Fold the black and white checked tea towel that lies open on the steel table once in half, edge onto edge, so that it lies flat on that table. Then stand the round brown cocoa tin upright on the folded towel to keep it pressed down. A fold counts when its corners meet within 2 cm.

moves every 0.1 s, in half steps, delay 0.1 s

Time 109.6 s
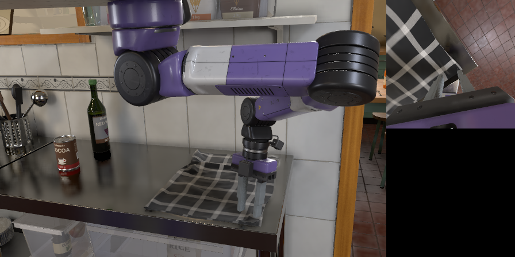C518 R533630460488599488572500430040e561526394

R494518500
R495512503
R495508505
R492504508
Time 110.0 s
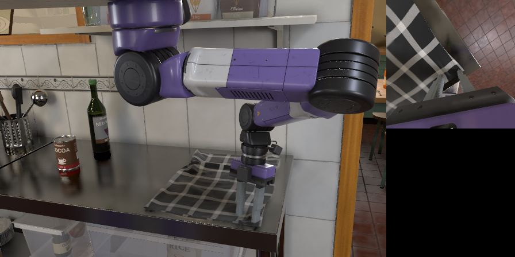C518 R531634460488599488572500430040e562530395

R492502508
R492500506
R492500506
R492500506
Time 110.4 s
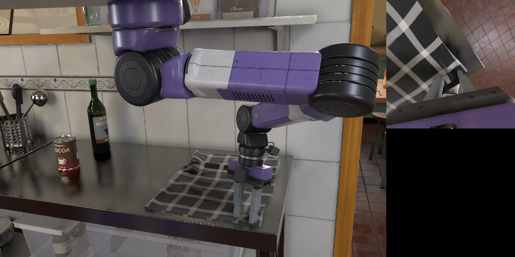C518 R530635462488599488572500430040e563532397

hold
hold
hold
R502500499
R505500495
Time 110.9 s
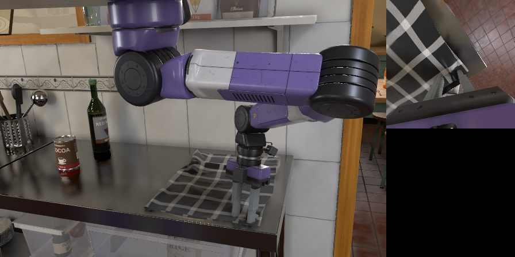C518 R529635463488599488572500430040e563532398

R508498492
R509498488
R509498488
R508498492
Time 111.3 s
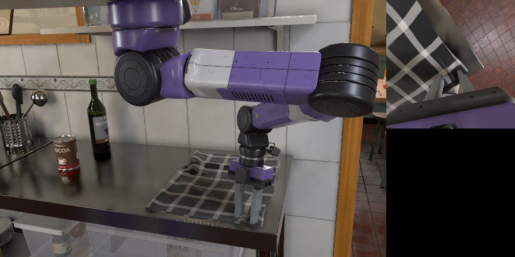C518 R531635461488599488572500430040e562531396

hold
R501500498
hold
R498498499
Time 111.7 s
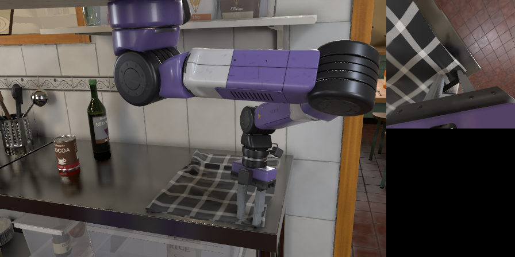C518 R532635460488599488572500430040e562530394

hold
R500492500
R501486498
R506482491
R514480487
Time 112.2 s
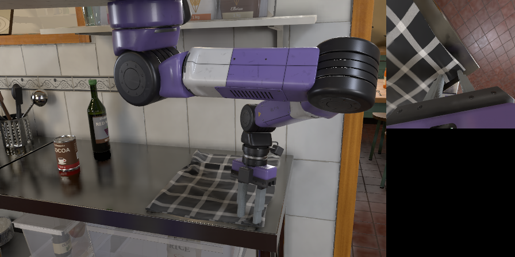C518 R532633459488599488572500431040e561529394

R523486485
R527494484
R519496491
hold
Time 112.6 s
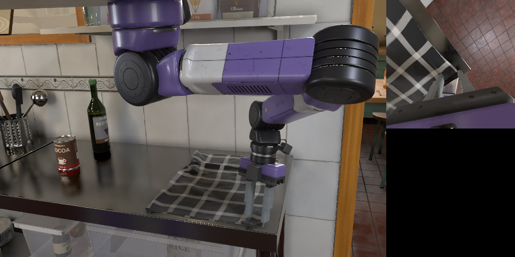C518 R538631456488599488572500430040e559524390

hold
hold
R500490515500502500503
R500482531498506499493
R499472558499512498500
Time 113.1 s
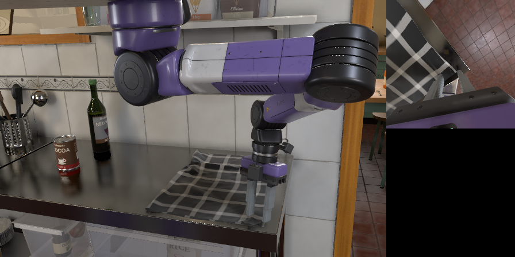C518 R538630457488599488571500430043e559523391

R495466581499516496489
R485472595504522493500
R475484601507526489500e535528584
R468490603509526488500
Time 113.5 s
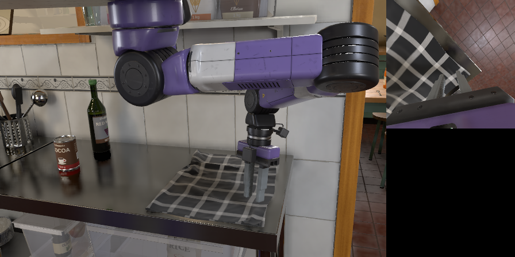C518 R538625471490599489564498423032e567524406

R468492603510526486500
R467494601509526488500
R466494603509526488503
R467494601509526488500
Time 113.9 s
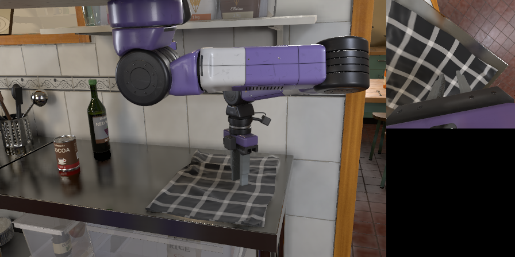C518 R530623497498600497545498411032e573530429

R465494600509524490500
R461496597508522494500
R459498597505520497495
R459498597502518501500e476526603
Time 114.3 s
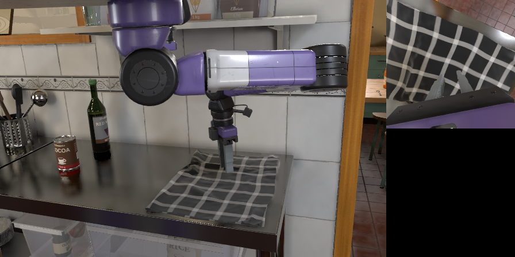C518 R522622519506600503527501404035e573535455

R459498597499516504500
R457500596501516504500
R457500596501516502500
R456502594501516504500
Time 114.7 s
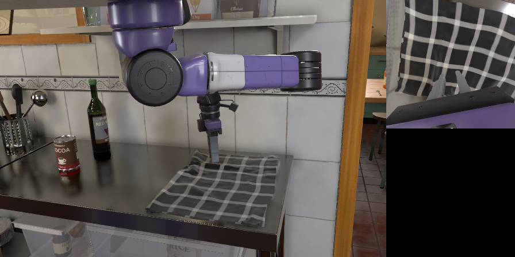C518 R513623541504600502514501401030e566540478

R458500594501516504500
R458502592501516502500
R460504589501516502500
R469520568501512502500
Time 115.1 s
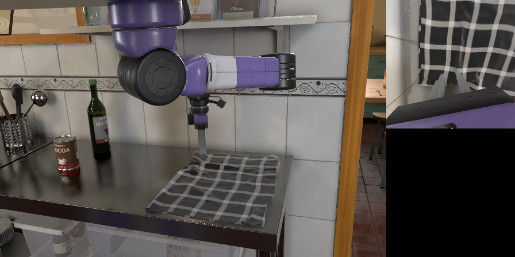C518 R503624563502600500501500400030e555542497

R480536542501506502500
R490540520502502501500
R498534506
R499526502
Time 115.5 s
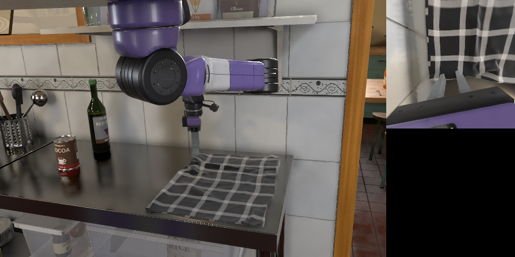C518 R498631574500600500495500400030e547547506

R498520506
R496510515
R495500526
R494486523
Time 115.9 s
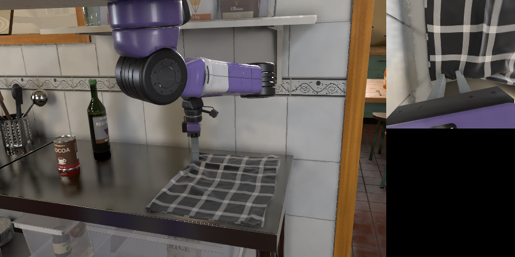C518 R498636576500600500495500400030e545550507

R493472517e491494510
R488452505501502502500
R477444494501504504500
R446452485503508511500
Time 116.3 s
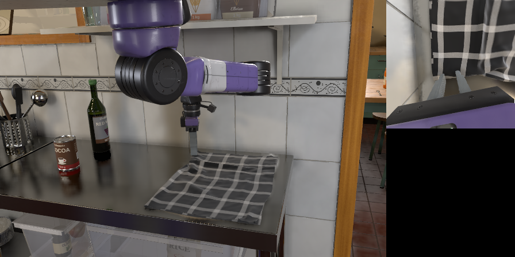C518 R496630580500600500494500400030e543548509

R421470479505514518500
R431480479506512516500
R456488486503508511500
R477494492
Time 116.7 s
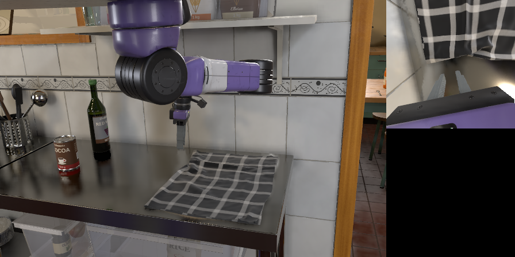C518 R483623576490599504486503401030e545547508

R493496496
hold
hold
hold
hold
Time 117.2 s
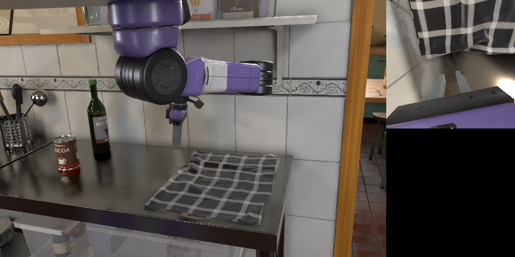C518 R480622576487599505485503401030e544548508

hold
R499496496
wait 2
R501498498
hold
R491496495501500502507
R473496491500502506500
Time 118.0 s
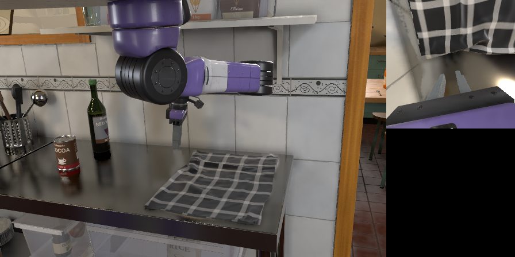C518 R480622575487599505485503401030e545548508

R448494484501502511525
R417492476502502517500
R398492472503502521518
R390492470502502523500e482542504
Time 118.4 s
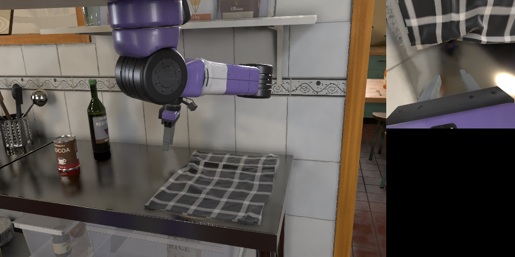C518 R471622573481598506483503401055e544551509

R389490474503502526519
R388490478503504526500
R387490480503504521506
R388490484502502517500
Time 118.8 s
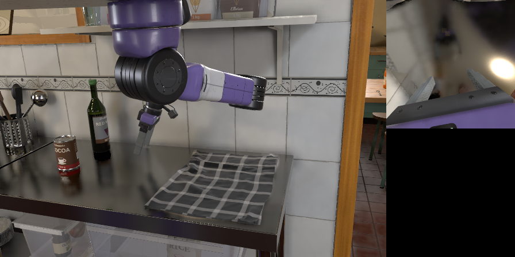C518 R444620567462592509480501402092e538559510

R391488491503502513505
R389488495503504511500
R391488497503504511505
R394488500505504514500
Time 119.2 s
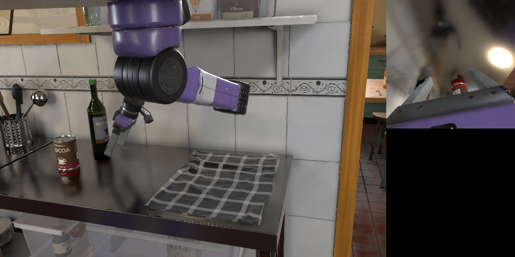C518 R422619565454588510479500402104e526563518

R411488501503502511500
R438490500502502507500
R465494501503502505500
R486496498
